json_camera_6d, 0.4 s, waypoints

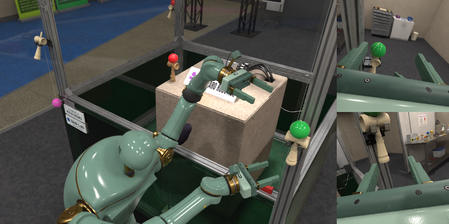R 338 198 999, 96 -27 10, 24 53 -82, 59. L 299 -58 976, 67 48 -56, -74 37 -57, 97. Camera 1798, 0 -84 -54
{"right": {"position": [0.338, 0.198, 0.999], "rotation": [-0.170, -0.805, -0.568, 0.238, 0.526, -0.817], "gripper": 0.059}, "left": {"position": [0.299, -0.058, 0.976], "rotation": [0.069, -0.794, -0.604, -0.738, 0.367, -0.566], "gripper": 0.097}}

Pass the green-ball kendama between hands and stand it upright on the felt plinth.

{"right": {"position": [0.399, 0.170, 1.038], "rotation": [-0.198, -0.792, -0.578, 0.287, 0.517, -0.806], "gripper": 0.060}, "left": {"position": [0.299, -0.058, 0.976], "rotation": [0.070, -0.794, -0.604, -0.738, 0.366, -0.566], "gripper": 0.097}}
